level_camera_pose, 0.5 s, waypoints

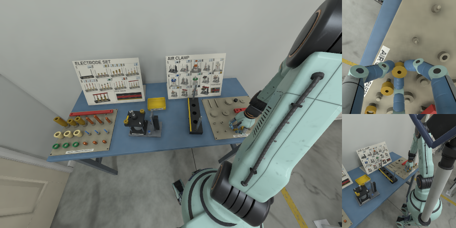R 399 622 335, 0 100 0, -8 0 100, 19, tips 0 -17 146, 16 9 146, -15 9 146. Base. Head -24 54. Camera 1520, 0 81 58, 100 0 0
R600655334500600500492500600019t500500500i500500500m500500500 B500500500 E500500

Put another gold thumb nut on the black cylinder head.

R600650334500600500492500600005t500511494i486490492m513493493
